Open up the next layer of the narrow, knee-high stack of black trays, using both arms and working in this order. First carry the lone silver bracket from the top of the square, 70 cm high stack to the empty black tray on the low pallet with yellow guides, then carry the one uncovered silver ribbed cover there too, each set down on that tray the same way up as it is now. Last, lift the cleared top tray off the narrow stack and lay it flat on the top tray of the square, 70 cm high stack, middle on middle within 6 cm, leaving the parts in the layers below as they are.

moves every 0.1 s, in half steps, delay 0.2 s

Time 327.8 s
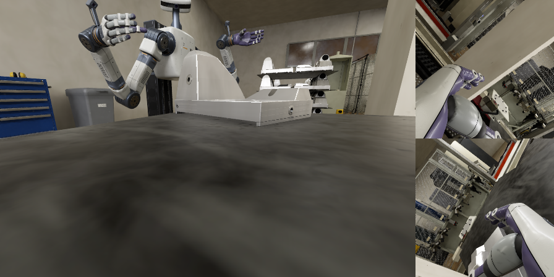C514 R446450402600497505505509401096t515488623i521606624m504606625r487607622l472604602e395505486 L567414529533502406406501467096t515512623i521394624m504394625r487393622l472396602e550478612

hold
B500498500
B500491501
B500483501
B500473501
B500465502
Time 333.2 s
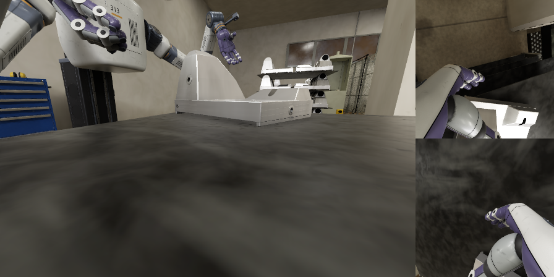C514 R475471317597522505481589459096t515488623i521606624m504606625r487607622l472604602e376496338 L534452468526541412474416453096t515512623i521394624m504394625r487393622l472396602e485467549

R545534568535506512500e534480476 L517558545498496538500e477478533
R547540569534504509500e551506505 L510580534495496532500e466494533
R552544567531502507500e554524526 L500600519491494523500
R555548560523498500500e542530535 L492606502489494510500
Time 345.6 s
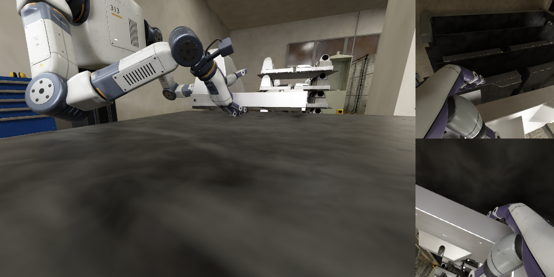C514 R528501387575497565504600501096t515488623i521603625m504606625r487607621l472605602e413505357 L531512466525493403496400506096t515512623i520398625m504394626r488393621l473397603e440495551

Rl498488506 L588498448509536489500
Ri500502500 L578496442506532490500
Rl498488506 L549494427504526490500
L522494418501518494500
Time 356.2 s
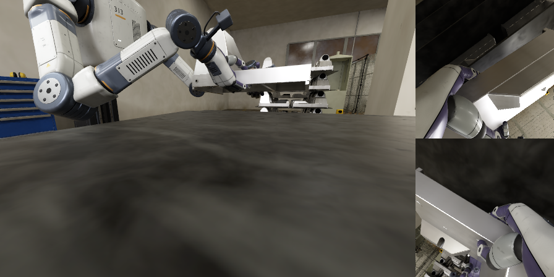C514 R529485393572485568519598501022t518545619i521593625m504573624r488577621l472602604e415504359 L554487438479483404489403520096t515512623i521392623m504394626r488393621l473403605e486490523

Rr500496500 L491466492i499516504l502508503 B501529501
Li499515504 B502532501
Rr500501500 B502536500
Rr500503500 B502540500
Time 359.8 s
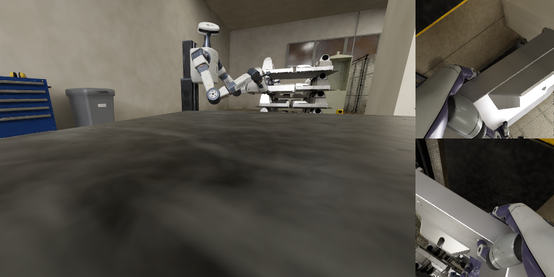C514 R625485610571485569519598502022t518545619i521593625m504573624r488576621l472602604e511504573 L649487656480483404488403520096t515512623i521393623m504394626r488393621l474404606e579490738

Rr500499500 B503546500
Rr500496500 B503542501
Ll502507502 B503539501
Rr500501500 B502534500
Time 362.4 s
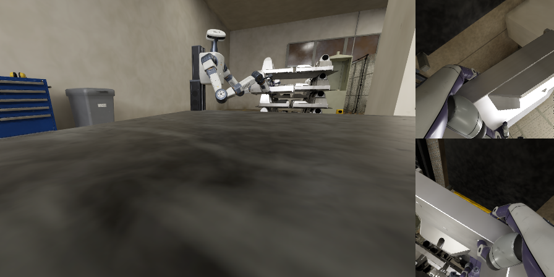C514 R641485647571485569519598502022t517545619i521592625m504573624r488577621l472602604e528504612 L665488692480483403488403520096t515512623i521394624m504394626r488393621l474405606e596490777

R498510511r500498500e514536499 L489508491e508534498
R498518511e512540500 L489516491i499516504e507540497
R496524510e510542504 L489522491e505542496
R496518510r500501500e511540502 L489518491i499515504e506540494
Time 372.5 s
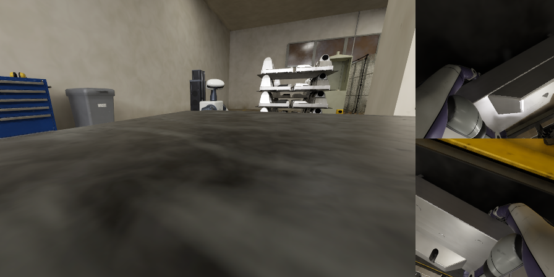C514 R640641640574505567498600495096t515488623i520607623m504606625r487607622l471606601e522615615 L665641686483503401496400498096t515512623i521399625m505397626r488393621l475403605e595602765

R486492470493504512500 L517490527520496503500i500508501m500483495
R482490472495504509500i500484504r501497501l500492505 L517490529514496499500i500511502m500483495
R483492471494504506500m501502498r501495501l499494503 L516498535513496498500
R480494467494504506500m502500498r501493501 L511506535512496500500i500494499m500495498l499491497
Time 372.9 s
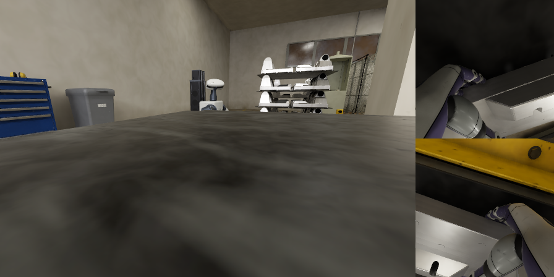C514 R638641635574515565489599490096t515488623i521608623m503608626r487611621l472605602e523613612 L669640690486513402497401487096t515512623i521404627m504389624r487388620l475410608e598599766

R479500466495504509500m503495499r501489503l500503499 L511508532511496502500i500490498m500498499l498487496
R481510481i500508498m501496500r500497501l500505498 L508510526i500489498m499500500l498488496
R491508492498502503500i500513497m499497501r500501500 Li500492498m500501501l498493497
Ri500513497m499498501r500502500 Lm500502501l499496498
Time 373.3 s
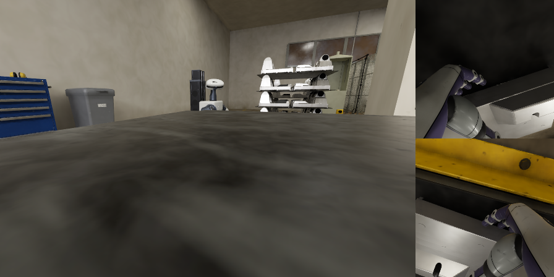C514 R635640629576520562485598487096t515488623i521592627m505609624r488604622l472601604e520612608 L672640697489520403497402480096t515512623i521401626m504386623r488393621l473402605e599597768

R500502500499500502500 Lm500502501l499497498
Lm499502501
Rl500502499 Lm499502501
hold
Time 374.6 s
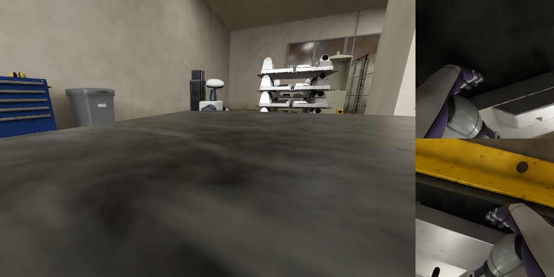C514 R635641628576521562484598487096t515488623i521606624m504606625r488606622l472605602e520612608 L672641698489521403498402479096t515512623i521395624m504394625r488393621l473399604e599597769

R446434476492530514500t500513500i500487500m500488500r500489500 L488432539514472499500t500487501i500512500m500512500r500512500l500512503e479490572
R447418472490524517500t499512500i500489500m500488500r500489500l501490503 L478416536519472500500i500510500m500512500r500512500l500512501
R455408466488514519500t499514500i500488500m500488500r500489500l501489502 L468408525522476502500i500511500m500512500r500512500l500511500
R472402457486498522500t500513500i500488500m500488500r500489500l500488502e539458451 L457406509526484504500t500498498i500511500m500512500r500512500l499510500
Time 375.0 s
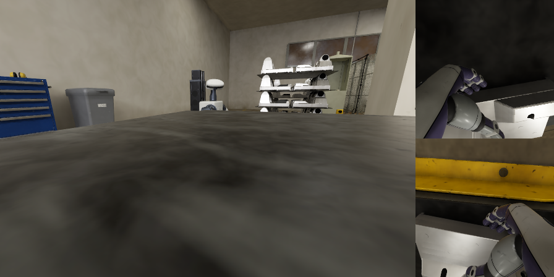C514 R625630624583530546473595486072t516505624i521591625m504593625r488593622l472595607e513613606 L670629705506530405502405470075t515498627i521409625m504407625r488407621l473413610e595597780

R484402453485484524500t500504500i500488500m500488500r500489500l500490500 L452404494527492505500t500492499i500511500m500512500r500512500l499511500
R494408456486476522500t500502500i500495500m500495500r500494500l499496500e562424430 L452410487526496504500t500490500i500512500m500512500r500512500l500504500
R497416458487474520500t500502500i500496500m500495500r500495500l500497500e553412422 L455418486523498505500t500489500i500512500m500512500r500512500l500504500
R499428464491478518500m500497500r500496500l500497500e540414431 L461430488518498504500t500489500i500506500m500505500r500505500l500503500
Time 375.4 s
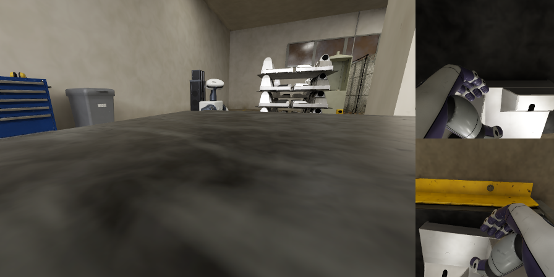C514 R619611615576547544460588476045t515517624i521576625m504577625r488579622l473580610e519605597 L662611706516547413508412453054t515492624i521423626m504423625r488423622l472427609e596590788

R499442471493482515500t500501500i500498500m500499500e531426449 L469442490515498502500t500489500i500505500m500505500r500504500
R498466485495490509500t501509498i500493499m500497499e518456471 L483468494510500504500t500489500r500502500
R499488494498496503500t500504500i500498500m500499500 L495488497503502502500t500493499i500507499m500504499
Rt501509498i500495499m500496499 Lt500496500i500501500m500501500
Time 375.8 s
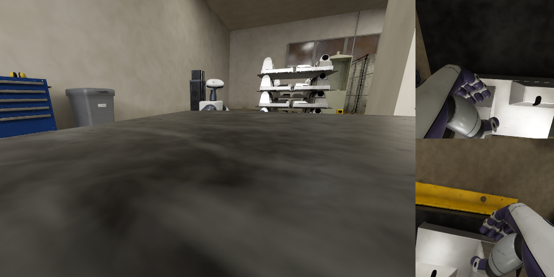C514 R619598609564558551455581464040t515519624i521574625m504575625r488575622l473577610e528589583 L654598705517558420511419443032t515479625i521432626m504432625r488431622l472431609e602585785

Rt500496501i500503501m500500501 Lt500498500
Ri500503500
R501498498 L500498500
R500494500m500501500e500494500 L500494500e500494500
R500486500e500486500 L500486500e500486500
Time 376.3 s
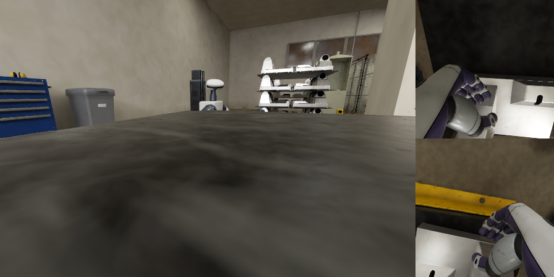C514 R618597609563559551454581463035t515522624i521572625m504573625r488574622l473577609e529587582 L654598705516559421511419442024t515473624i521434626m504434625r488433622l472431609e603584785

R500480500e500478500 L500480500e500478500
R500474500e500472500 L500474500e500474500
R500466500e500466500 L500468500e500466500
R500460500e500460500 L500460500e500460500
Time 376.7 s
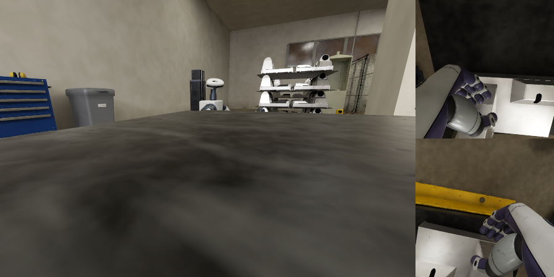C514 R618595609563559551454581463038t515520624i521574625m504574626r488574622l473577609e529584582 L654595705515559421511419442024t515473624i521434626m504433625r488433622l472431609e603582785

R500454500e502456501 L500454500e500456500
R500448500e503454499 L500448500e501454498
R500444500e504450498 L498444499e504452498
R500450500e503454499 L500450500e503454499
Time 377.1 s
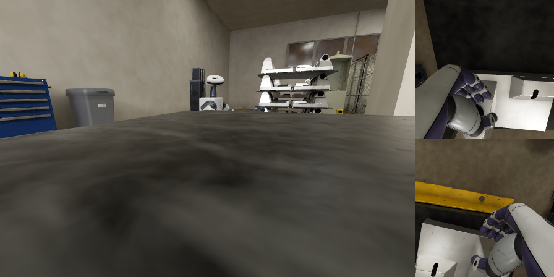C514 R618587609563559551454581463039t515520624i521574625m504574626r488574622l473577609e529577582 L654587705515559421511419442024t515473624i521434626m504433625r488433622l472431609e603574785

R500458500e500458500 L500458500e500456500
R500456500e500458500 L500458500e500456500
R500458500e500458500 L500458500e500458500
R500458500e500456500 L500456500e500458500
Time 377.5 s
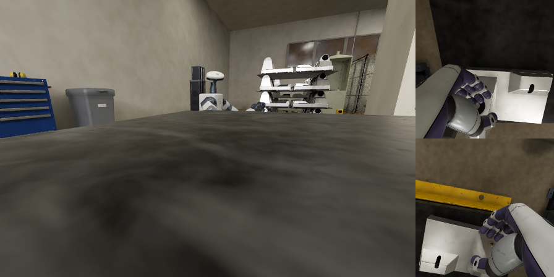C514 R618577609563559551454581463039t515520624i521574625m504574626r488574622l473577610e529567582 L654577705515559421511419442024t515473624i521434626m504433625r488433622l472431609e604565784

R500458500e500456500 L500456500e500458500
R500458500e500456500 L500458500e500458500
R500454500e500456500 L500456500e500456500
R500456500e500456500 L500458500e500456500
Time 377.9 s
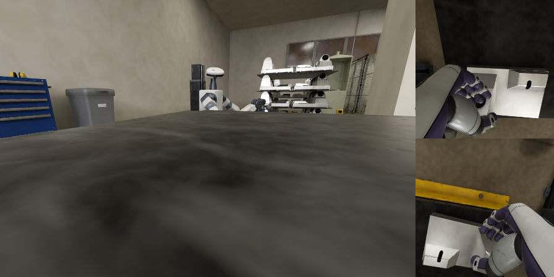C514 R618568609563559551454581463039t515520624i521574625m504574626r488574622l473577609e529558582 L654568705515559421511419442024t515473624i521434626m504433625r488433622l472431609e604556784

R500458500e500458500 L500458500e500458500
R500460500e500460500 L500460500e500458500
R500460500e500458500 L500458500e500458500
R500458500e500458500 L500458500e500458500
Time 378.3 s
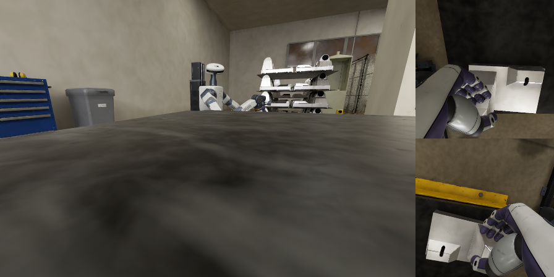C514 R618559609563559551454581463039t515520624i521574625m504574626r488574622l473577610e530550582 L654559704515559421511419442024t515473624i521434626m504433625r488433622l472431609e603547784

R500458500e500458500 L500458500e500458500
R500458500e500458500 L500458500e500458500
R500458500e500458500 L500458500e500458500
R500458500e500458500 L500458500e500458500
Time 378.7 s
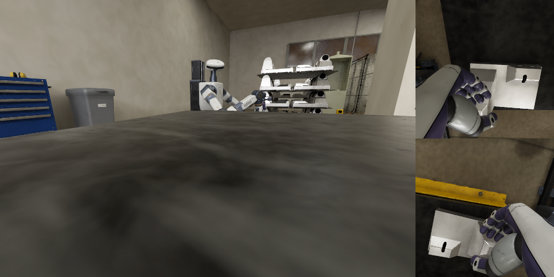C514 R618551609563559551454581463039t515520624i521574625m504574626r488574622l473577610e529541582 L654551704515559421511419442024t515473624i521434626m504433625r488433622l472431609e604539784

R500458500e500458500 L500458500e500458500
R500458500e500458500 L500458500e500458500
R500458500e500458500 L500458500e500458500
R500458500e500458500 L500458500e500458500
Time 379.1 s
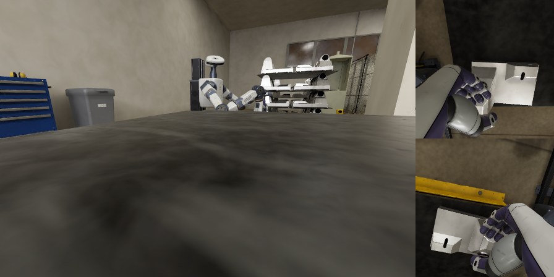C514 R618542609563559551454581463039t515520624i521574625m504574626r488574622l473577610e530532582 L654542704515559421511419442024t515473624i521434626m504433625r488433622l472431609e604530784

R500460500e500458500 L500460500e500458500
R500460500e499458502 L500460500e500458500
R500458500e500458500 L500458500e500458500
R500458500e500458500 L500458500e500458500
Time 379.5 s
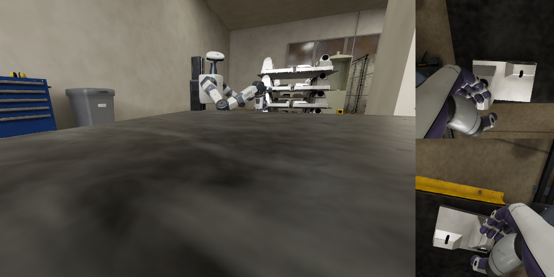C514 R619533609563559551454581463039t515520624i521574625m504574626r488574622l473577610e529524582 L654534704515559421511419442024t515473624i521434626m504433625r488433622l472431609e604522784

R500456500e500456500 L500456500e500458500
R500456500e500456500 L500456500e500456500
R500456500e500456500 L500456500e500456500
R500458500e500458500 L500458500e500456500
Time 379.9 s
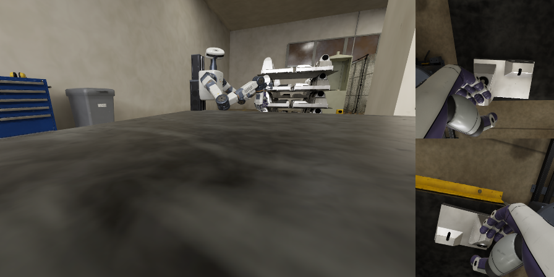C514 R618525609563559551454581463039t515520624i521574625m504574626r488574622l473577610e529515582 L654525705515559421511419442024t515473624i521434626m504433625r488433622l472431609e603513784

R500456500e500458500 L500456500e500458500
R500458500e500458500 L500458500e500458500
R500458500e500458500 L500458500e500458500
R500460500e500458500 L500460500e500458500
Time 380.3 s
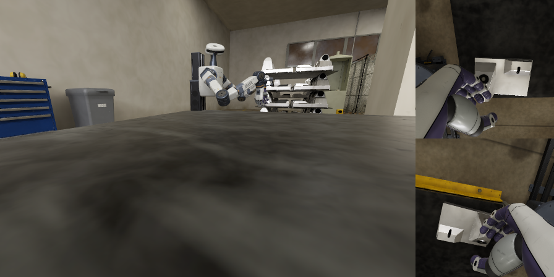C514 R618516609563559551454581463039t515520624i521574625m504574626r488574622l473577609e529506582 L654516705515559421511419442024t515473624i521434626m504433625r488433622l472431609e603504784

R501460498e500458500 L500460500e500458500
R500456500e500458500 L500458500e500458500
R500456500e500458500 L500456500e500458500
R500460500e499460502 L500460500e497458501
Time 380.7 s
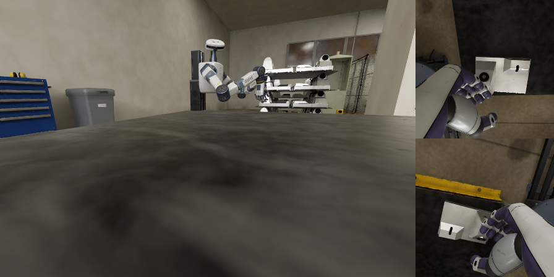C514 R619508609563559551454581463039t515520624i521574625m504574626r488574622l473577609e529498582 L654508704515559421511419442024t515473624i521434626m504433625r488433622l472431609e603496784

R500468500e494460501 L500468500e496460502
R500476500e494468501 L500476500e496468502
R500484500e497478501 L500482500e497480501
R500490500 L500490500e500490500
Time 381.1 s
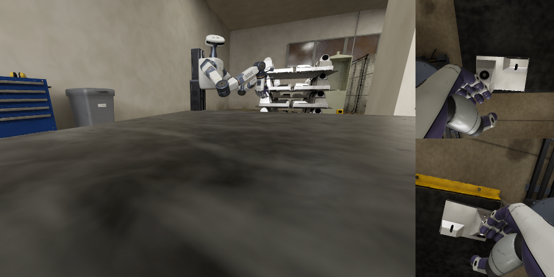C514 R619500609563558551454581463039t515520624i521574625m504574626r488574622l473577610e529490582 L654500704515559421511419442024t515473624i521434626m504433625r488433622l472431609e603487784

hold
hold
hold
hold
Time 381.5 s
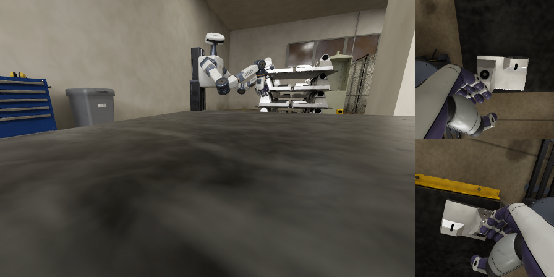C514 R619498609563559551454581463039t515520624i521574625m504574626r488574622l473577609e529487582 L654498705515559421511419442024t515473624i521434626m504433625r488433622l472431609e603484785

B500498500
B500495499
B499490498
B499486498
B499481498
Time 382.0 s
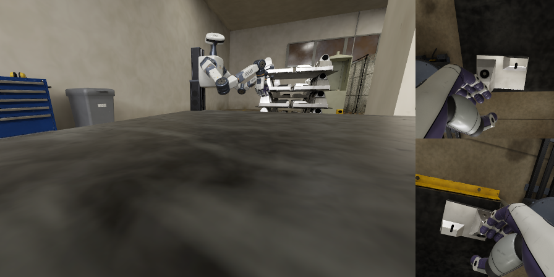C514 R618497607563559551454581463039t515520624i521574625m504574626r488574622l473577610e528487581 L654498703515559420511419442024t515473624i521434626m504433625r488433622l472431609e603484784

B499477497
B499473496
B498468495
B497464495
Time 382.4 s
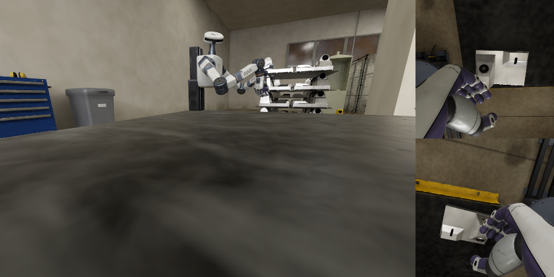C514 R614497598563559550454581464039t515520624i521574625m504574626r488574622l473577610e524487574 L650498694515559420511419442024t515473624i521434626m504433625r488433622l472431609e600484776

B498460494
B499457494
B498454493
B497450493
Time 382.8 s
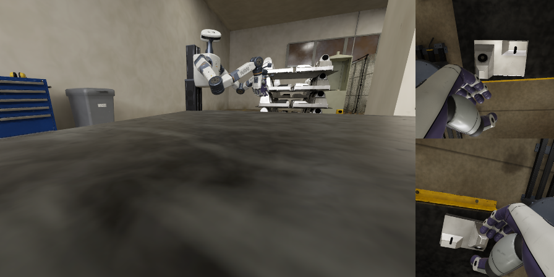C514 R605497582564558549454581464039t515520624i521574625m504574626r488574622l473577610e516487559 L643498677513559420510419442024t515473624i521434626m504433625r488433622l472431609e595484760

B498447492
B499443492
B499440492
B499437491
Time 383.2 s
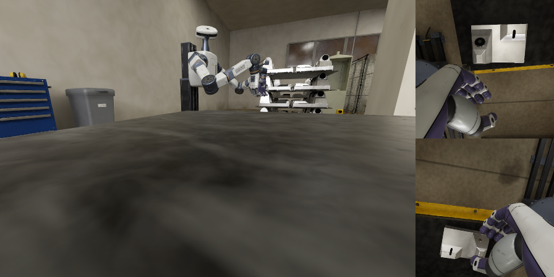C514 R594497559565559548453581465039t515520624i521574625m504574626r488574622l473577610e505487539 L634498653512559420508419442024t515473624i521434626m504433625r488433622l472431609e588484739

B499434490
B500434490
B501431490
B501428490
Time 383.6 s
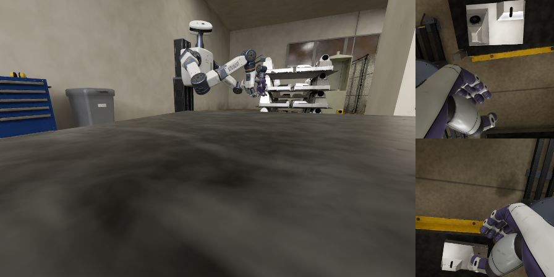C514 R580497531567558546452581467039t515520624i521574625m504574626r488574622l473577610e491487514 L623498624509559420507419442024t515473624i521434626m504433625r488433622l472431609e579484711

B501427490
B502426490
B503426489
B503425489
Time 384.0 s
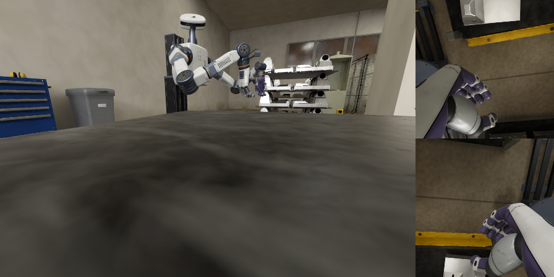C514 R564497499568558544451581468039t515520624i521574625m504574626r488574622l473577609e474487486 L610498590507559419505419441024t515473624i521434626m504433625r488433622l472431609e569484680

B504425489
B505424489
B505425489
B506426490
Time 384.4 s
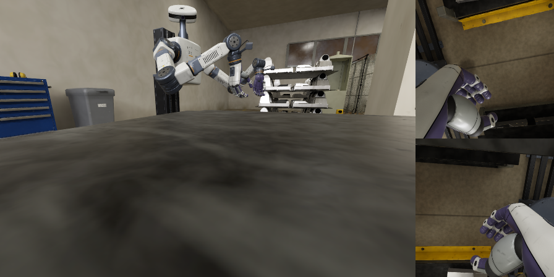C514 R548497466570559542450581470039t515520624i521574625m504574626r488574622l473577610e457487455 L596498556504559419503419441024t515473624i521434626m504433625r488433622l472431609e558484646

B507427490
B507427490
B507427489
B507429489
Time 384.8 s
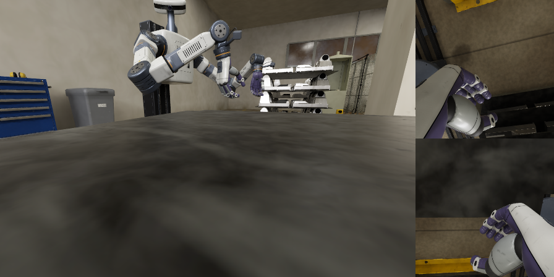C514 R531497433571559540449581472039t515520624i521574625m504574626r488574622l473577610e440487426 L583498521502559419501419441024t515473624i521434626m504433625r488433622l472431609e547484613

B508431490
B509434491
B509436491
B508438491
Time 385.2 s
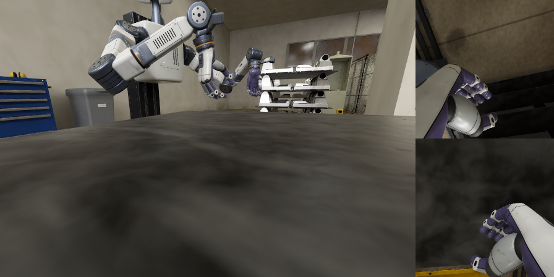C514 R515497402572558537448581473039t515520624i521574625m504574626r488574622l473577610e424487397 L569498488499559419499419441024t515473624i521434626m504433625r488433622l472431609e536484581

B508441491
B509444492
B509447492
B508451493
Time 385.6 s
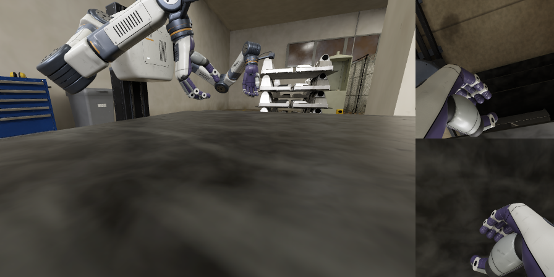C514 R501497375573558535447581475039t515520624i521574625m504574626r488574622l473577610e409487372 L557497460497559419498419441024t515473624i521434626m504433625r488433622l472431609e527484553

B508454493
B508458494
B507461495
B506465495
